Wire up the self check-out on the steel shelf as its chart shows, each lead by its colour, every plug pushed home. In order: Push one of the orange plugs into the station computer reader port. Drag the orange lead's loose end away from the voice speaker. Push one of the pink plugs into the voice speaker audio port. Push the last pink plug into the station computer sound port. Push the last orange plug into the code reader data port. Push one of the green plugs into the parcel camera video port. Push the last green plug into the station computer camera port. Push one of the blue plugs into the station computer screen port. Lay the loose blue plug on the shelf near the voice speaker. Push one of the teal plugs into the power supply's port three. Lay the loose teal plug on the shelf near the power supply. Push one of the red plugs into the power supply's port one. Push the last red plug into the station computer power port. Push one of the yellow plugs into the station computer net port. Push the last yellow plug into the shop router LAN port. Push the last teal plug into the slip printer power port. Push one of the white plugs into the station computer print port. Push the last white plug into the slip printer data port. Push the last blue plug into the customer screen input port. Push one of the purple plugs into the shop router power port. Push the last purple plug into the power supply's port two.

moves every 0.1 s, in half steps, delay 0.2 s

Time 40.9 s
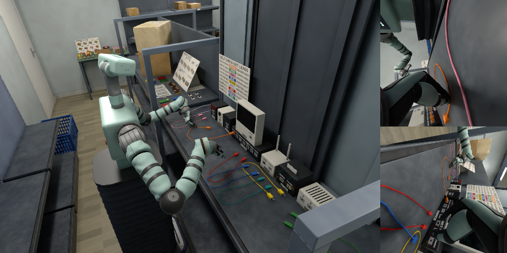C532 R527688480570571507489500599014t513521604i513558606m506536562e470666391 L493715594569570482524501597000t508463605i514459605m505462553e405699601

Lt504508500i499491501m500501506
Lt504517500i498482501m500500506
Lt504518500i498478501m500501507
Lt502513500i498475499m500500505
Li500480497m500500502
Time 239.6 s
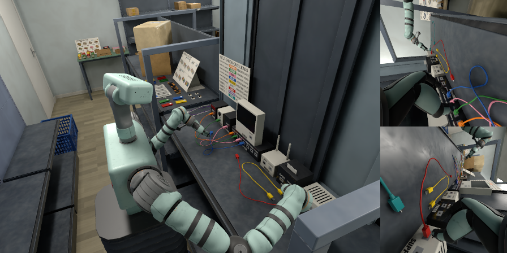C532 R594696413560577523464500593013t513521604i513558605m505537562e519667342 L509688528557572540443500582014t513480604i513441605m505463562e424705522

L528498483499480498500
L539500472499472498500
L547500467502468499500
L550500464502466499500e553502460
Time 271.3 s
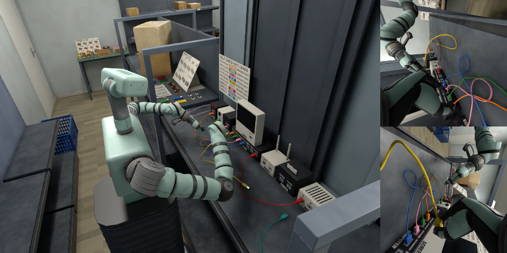C532 R539685510566567534454500589005t513526605i514550606m506538553e517674407 L502689543557572540443500582014t513480604i513442605m505464562e400662574

R558548501499512503500t502515495i502485494
R552542502499510503500t502516495i502484494
R545536500499508503500t502518494i502483493
R532524499501506502500
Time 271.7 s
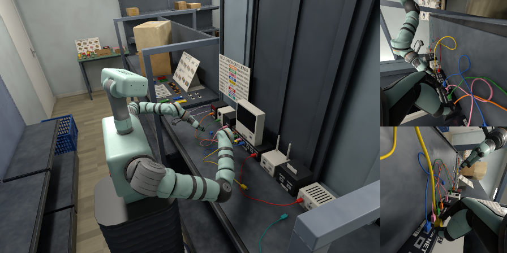C532 R550695511566570528461500592005t513526604i514549606m506538553e516676409 L502689543557572540443500582014t513480604i513442605m505464562e400662574

R518514497500504500500
R507504497t502515495i503485494
Rt501510497i501490497
Rt501509498i501492498
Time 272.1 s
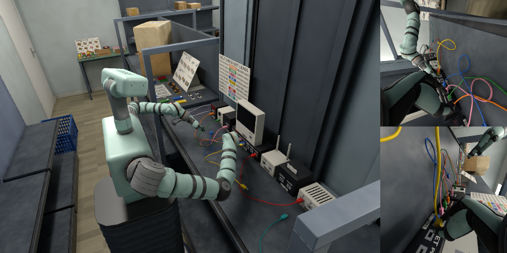C532 R555699511566570525464501593005t513526604i514549606m506538553e515676410 L502689543557572540443500582014t513480604i513442605m505464562e400662574

hold
hold
Ri502490497
R499500498
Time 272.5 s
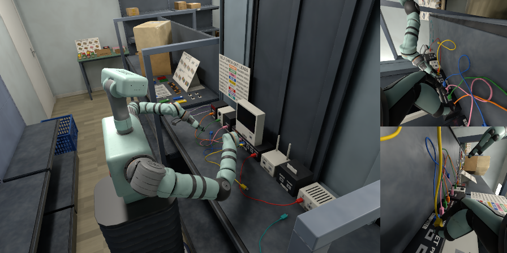C532 R555699511567570525464501593005t513526605i513550606m506538553e515676410 L502689543557572540443500582014t513480604i513442605m505464562e400662574

R503510501500500506500
R507522506500500511500
R512528508499500513500
R516526509499500513500
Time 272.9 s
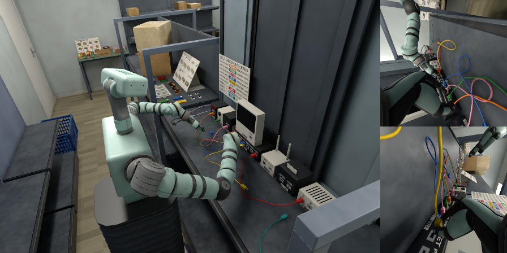C532 R556702512564573525464499593005t513526605i514550606m506538553e515675412 L502689543557572540443500582014t513480604i513442605m505464562e400662574

R515514507
R512502504t501511497i501488496
Rt501509497i501490496
R500496496i501491497
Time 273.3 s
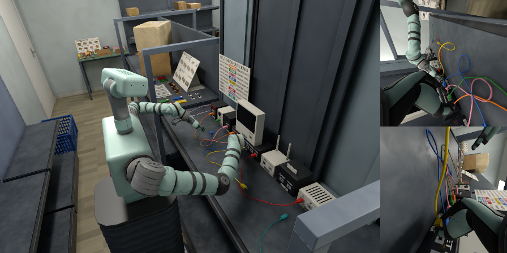C532 R559707514559577525464498593005t513526605i513550606m506538553e515673416 L503689543557572540443500582014t513480604i513442605m505464562e400662574

hold
hold
hold
hold
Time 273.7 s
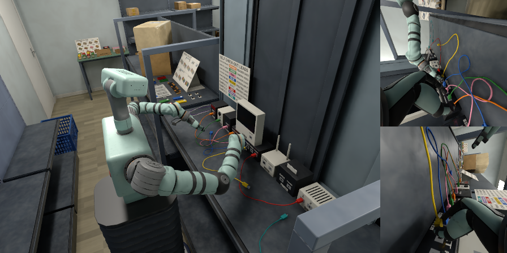C532 R559706514559577525464498593005t513526604i513550606m506538553e515673416 L502689543557572540443500582014t513480604i513442605m505464562e400662574

hold
R500496500
R504496500
R509496501
R511496502
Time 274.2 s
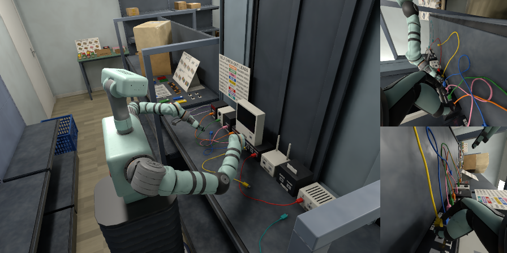C532 R560706514559577525464498593005t513526604i513550606m506538553e515673417 L502689543557572540443500582014t513480604i513442605m505464562e400662574

R511496502
R509498501
Ri502490497
Rt500511497i502488496
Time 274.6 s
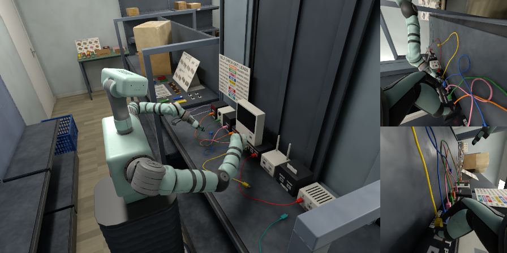C532 R562706515559577525464498593005t514526604i513550606m506538553e515671419 L502689543557572540443500582014t513480604i513442605m505464562e400662574

Rt500512496i502487495
Rt500514496i502485495
Rt501518493i503481492
R506496500t502526489i505474487
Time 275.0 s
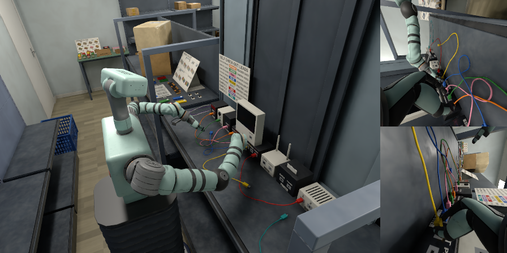C532 R563707515559577525464498593005t514526604i513549606m506538553e515671419 L502689543557572540443500582014t513480604i513442605m505464562e400662574

R513496501500498500500t502527488i505473486
R518496502
R522498502
R523500500
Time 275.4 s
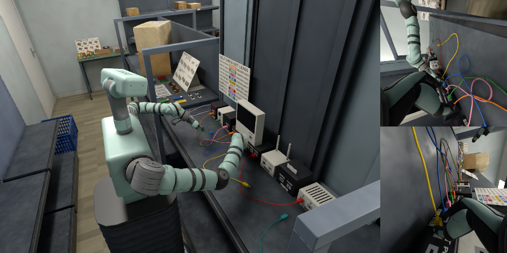C532 R564706516559577525463498593004t516527604i514549606m506538553e515670421 L502688543557572540443500582014t513480604i513442605m505464562e400662574

R523500500
R523502500500500500500
R523502500
R522504500502500499500
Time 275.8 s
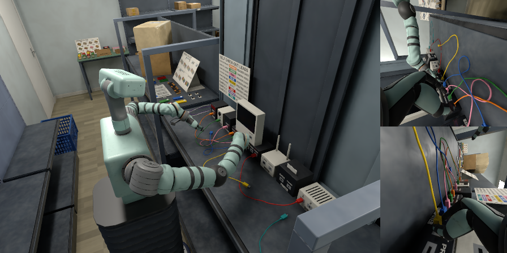C532 R565706516558577525463498593003t519528604i514549606m506538553e515668423 L501688543557571540443500582014t513480604i513442605m505464562e400662574

R515502501
hold
hold
hold
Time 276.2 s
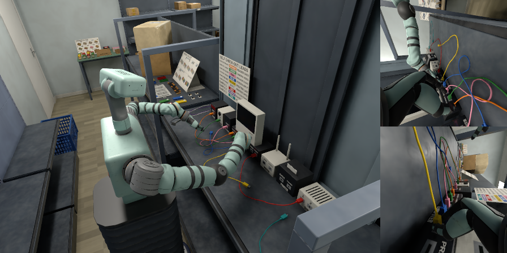C532 R566706516558577526462498592003t519528604i513550606m506538553e514668423 L502688543557571540443500582014t513480604i513442605m505464562e400662574

R510502498t498513496i502485495
R507502497t500501500i500500501
R506502498t500499500i500501500
Rt500498500i500501499
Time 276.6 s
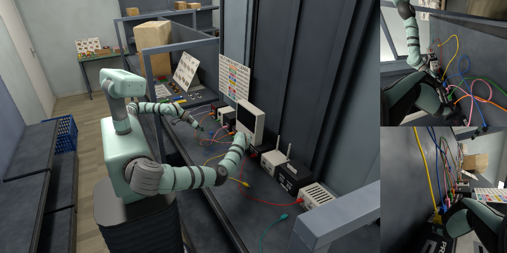C532 R566706516559577526462498593004t520528604i513551606m506538553e515668422 L502688543557572540443500582014t513480604i513442605m505464562e400662574

Rt500498500i500501499
Rt500498500i500502500
Rt497493500i499508499m500499503
R500498496t495493500i499509499
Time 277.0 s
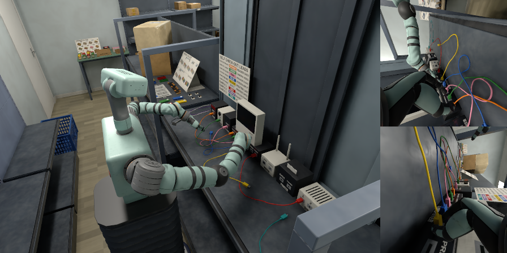C532 R566706516558577526462497593007t520525604i513552606m506538553e515668422 L502689543557572540443500582014t513480604i513442605m505464562e400662574

R496496495t495496500i499510499m500499506
R491490493t496500501m500500505
R481482490m500500505
R473476487t498501500i500500501m500500504
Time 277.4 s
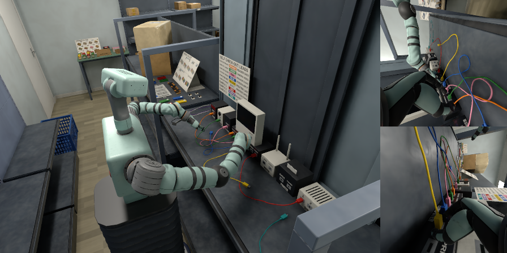C532 R565705516559577526462497593017t514520604i513562605m506537559e515669421 L503689543557572540443500582014t513480604i513442605m505464562e400662574

R465466481497502499500i500497501
R460458479i500496501
R466462483497502499500i500497500
R476472488498502501500
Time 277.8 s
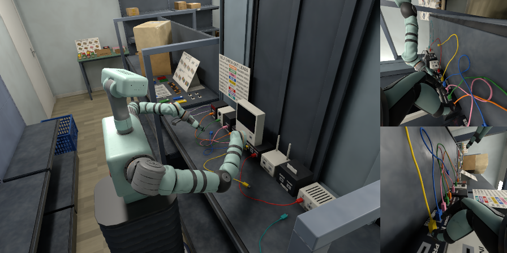C532 R559699513560577524463499593015t513520604i513560606m506537562e517671414 L502689543557572540443500582014t513480604i513442605m505464562e400662574

R486484492
hold
hold
R506502504500504496500
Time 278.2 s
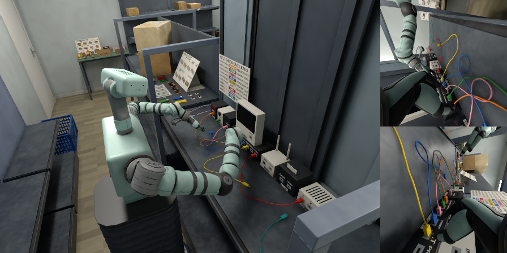C532 R556696511560577523464500593014t513520604i513559606m506537562e518670412 L502689543557572540443500582014t513480604i513442605m505464562e400662574

R515510511502506493500
R519522516503508490500
R519528516504510488500
R515528511
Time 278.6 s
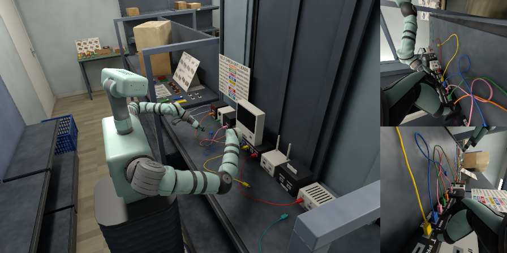C532 R559700515565573521469500595014t513520604i513559606m506537562e516671415 L502689543557572540443500582014t513480604i513442605m505464562e400662574

R510524505
R508518499
R504512499
hold
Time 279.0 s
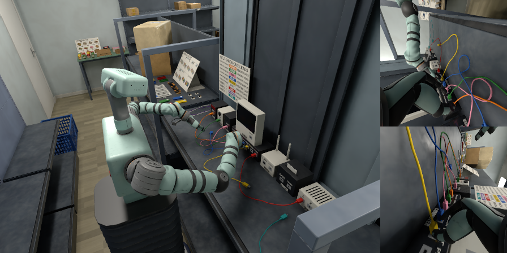C532 R562705516567572520471500596014t513520604i512557605m506537562e514672418 L502689543557572540443500582014t513480604i513442605m505464562e400662574

R499500498
hold
Rt500502500i500498500
Rt500504500i500496500
Ri500496500
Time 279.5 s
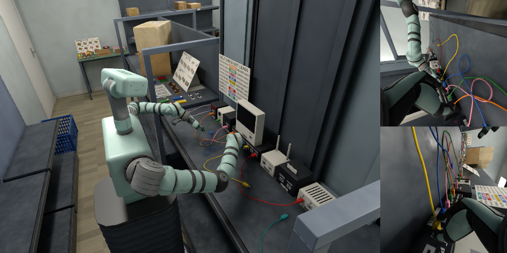C532 R562706516567572520471500596013t513521604i513556605m506537562e514673418 L502689543557572540443500582014t513480604i513442605m505464562e400662574

Rt500499500i501495500
Ri501495500
Ri501495500
Ri500495500
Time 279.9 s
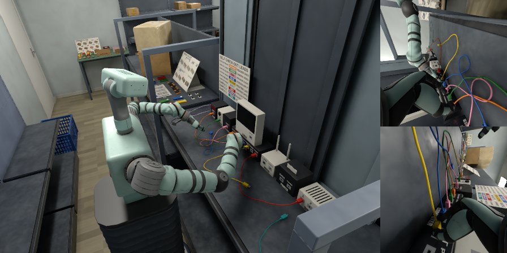C532 R562706516567572520471500596010t513521604i513551605m506537562e514673419 L502689543557572540443500582014t513480604i513442605m505464562e400662574

Ri500495500
Ri500495500
Rt500507499i501494498
Rt502519495i503484492m500500498
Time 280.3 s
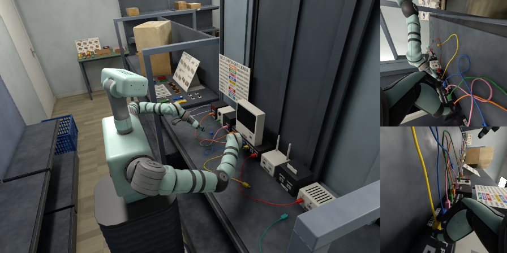C532 R562706516567572520471500596009t513520604i513547606m506537562e514673419 L502689543557572540443500582014t513480604i513442605m505464562e400662574

Rt503530488i505475484m500500497
Rt504532487i506473483
Ri505472483m500500497
Ri505472483m500500497
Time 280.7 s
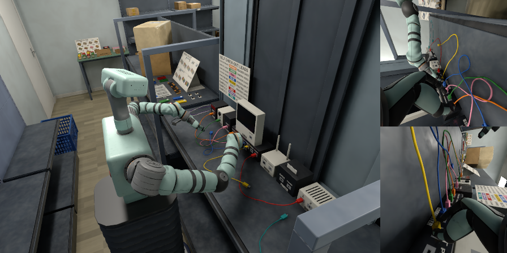C532 R562706516567572520471500596005t513523604i514545605m506537559e514673418 L503689543557572540443500582014t513480604i513442605m505464562e400662574

R497496499t504531486
Rm500500497
hold
hold
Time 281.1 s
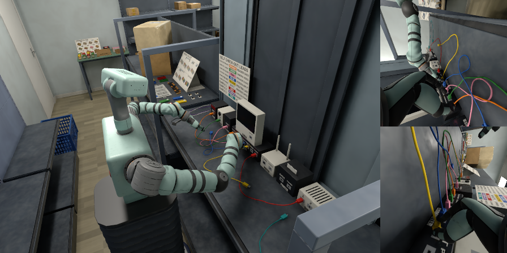C532 R562706516567572520471500596005t512523604i514545605m506537556e514673419 L502689543557572540443500582014t513480604i513442605m505464562e400662574

Rm500500498
hold
hold
R506498498500496500500m500501498
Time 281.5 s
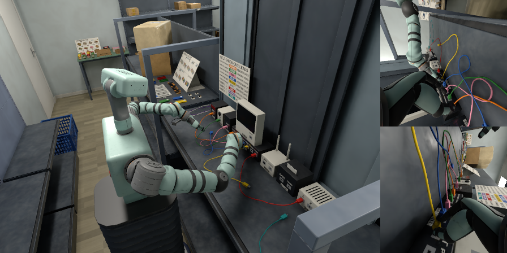C532 R562706516567572520471500596005t512523604i514545605m506537554e514673419 L502689543557572540443500582014t513480604i513442605m505464562e400662574

R512498498500492500500
R518500497499490498500
R525502499499490498500
R525502499500492500500
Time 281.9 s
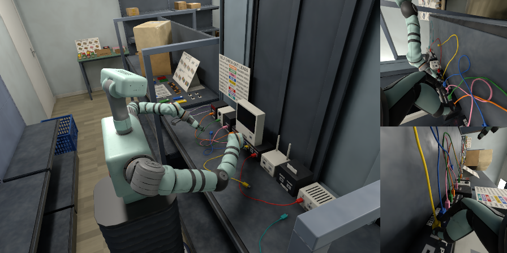C532 R563706516566571524466500594005t515523604i514545605m506538552e515671419 L502688543557571540443500582014t513480604i513442605m505464562e400662574

R525502499
R525504499
hold
hold
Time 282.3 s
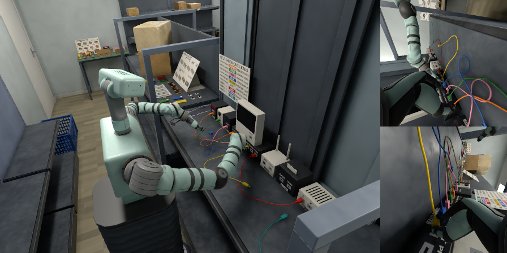C532 R564705516565572526462500593005t518524604i514545605m506538552e515669420 L501688543557571540443500582014t513480604i513442605m505464562e400662574

R522506500
hold
hold
hold
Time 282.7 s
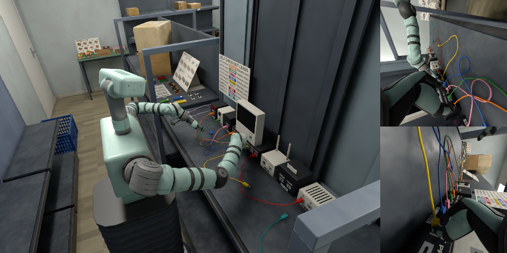C532 R564705517565572526462500593005t518524604i514545605m506538552e515669421 L501688543557571540443500582014t513480604i513442605m505464562e400662574

R516506498t499516495i503484493
R514506497t499500500i500499500
R513506495t500499500i501501500
R511506496t500499500i501501500 L506500500
Rt500498500i500501499
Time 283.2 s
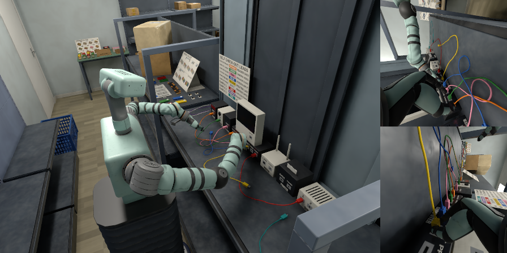C532 R566706517565571526463501593008t518523604i514549606m506538552e515669420 L502689543557572540443500582014t513480604i513442605m505464562e400662574

Rt500497500i500501499
Rt498494500i499510499m500499504
R498496494t497496500i499511499
R493494494t496500501m500499507
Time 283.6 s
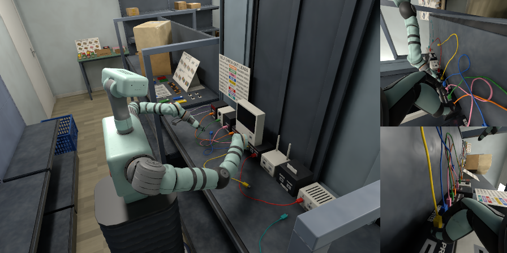C532 R566706516565571526463500593014t517519604i514553605m506537554e515670420 L503689543557572540443500582014t513480604i513442605m505464562e400662574

R489492494i499504501m500499506
R482486492t497503500m500500505
R476478488t498502500
R468464482502502499500i500499500
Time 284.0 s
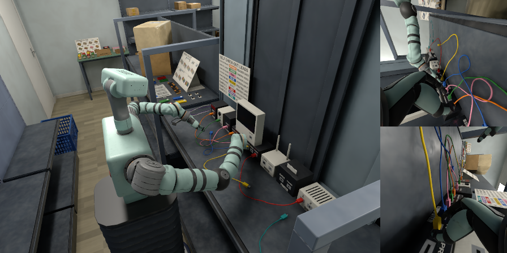C532 R564705516565571526463501593016t514519605i513560605m506536560e516671418 L503689543557572540443500582014t513480604i513442605m505464562e400662574

R462456480i500498500m499500501
R468460482500502500500
R478470487i500499500
R486482492m500500501
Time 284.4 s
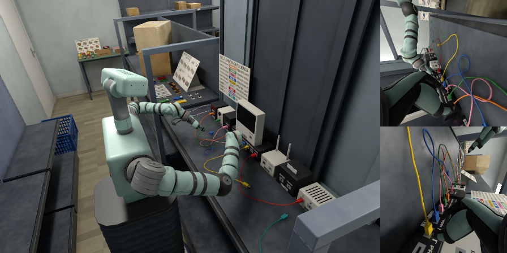C532 R557697512566571525464500593014t513521604i513558606m505536562e517672412 L502689543557572540443500582014t513480604i513442605m505464562e400662574

hold
hold
hold
R498496490500506500500t500498500i500502500
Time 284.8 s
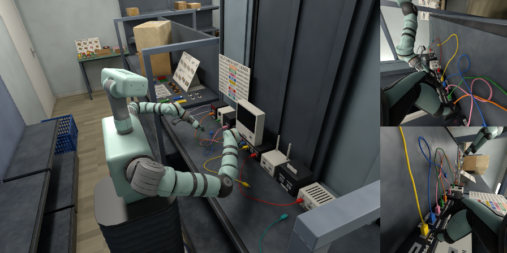C532 R555695512566571525464500593014t513521604i513558605m505536562e517672411 L503689543557572540443500582014t513480604i513442605m505464562e400662574

R497494480501512502500
R495492464501518502500
R492492452501526502500
R491492443499530503500
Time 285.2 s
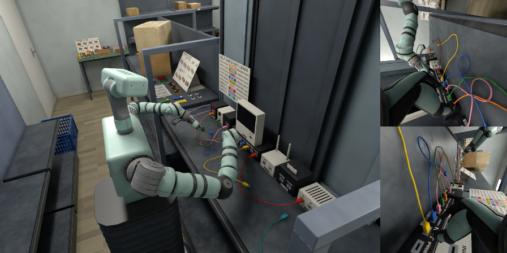C532 R555695508567572520472500596017t513519604i513560606m505536563e517674408 L503689543557572540443500582014t513480604i513442605m505464562e400662574

R492492441499534503500
R493494443500534500500
R493494443500534500500
R492496441499536503500
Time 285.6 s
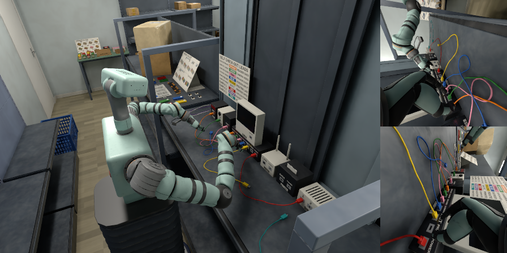C532 R554694495569573503496500600017t512519604i513560606m505536563e515680402 L502689543557572540443500582014t513480604i513442605m505464562e400662574

R492498439499536503500
R492500439499534503500
R492500439499534503500
R492502439499536503500
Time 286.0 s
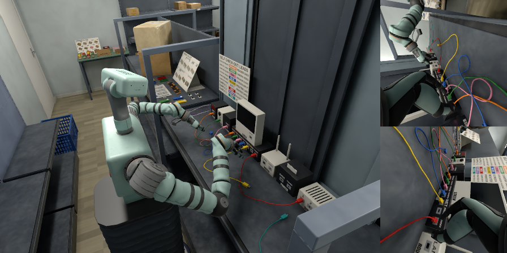C532 R552694482566574486522500598017t512519604i513560606m505536563e511686398 L502689543557572540443500582014t513480604i513442605m505464562e400662574

R494506438501536502500
R494508438501534502500
R494510440498534501500
R495514442498532501500
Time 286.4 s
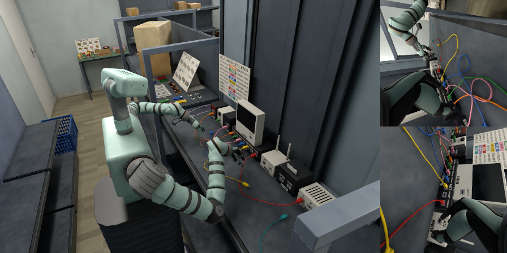C532 R550696468558576470546499589017t512519604i513560606m505536563e505692395 L502689543557572540443500582014t513480604i513442605m505464562e400662574

R495516448501530502500
R496514461501524502500
R496510474498514501500
R497504486
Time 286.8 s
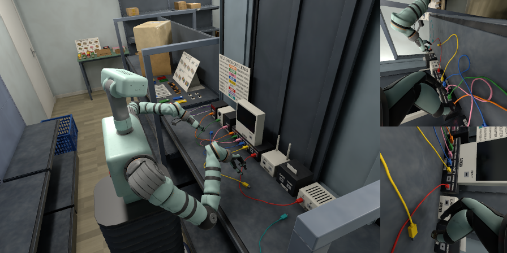C532 R549699457550576459564500577017t512519604i513560606m505536563e499698394 L502689543557572540443500582014t513480604i513442605m505464562e400662574

R498500494500502500500
hold
hold
R500508494500504500500
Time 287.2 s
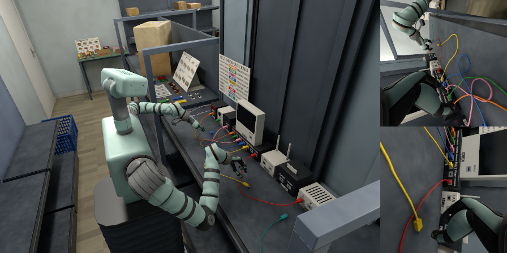C532 R549700456549576457566500575017t512519604i513560606m505536563e498699394 L503689543557572540443500582014t513480604i513442605m505464562e400662574

R502522489500508500500
R503538486500510500500
R504548483500512500500
R503544486500510500500e495504482
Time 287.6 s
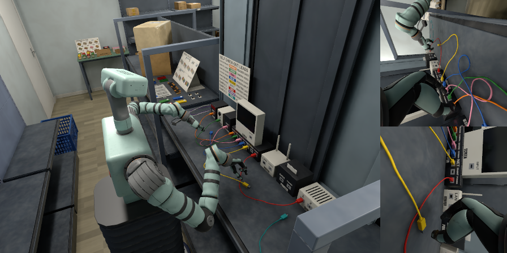C532 R550705454546576455570500572017t512519604i513560606m505536563e496700392 L502689543557572540443500582014t513480604i513442605m505464562e400662574

R501536491
R498524494500502500500
R497514497
R499506498
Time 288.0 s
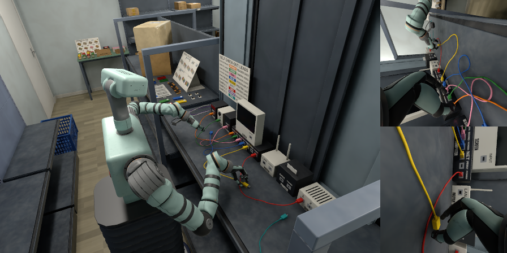C532 R550714452544576452573500568017t512519604i513560606m505536563e495701389 L503689543557572540443500582014t513480604i513442605m505464562e400662574

hold
hold
Rt500503500i500497500
Rt500506500i500494500
hold
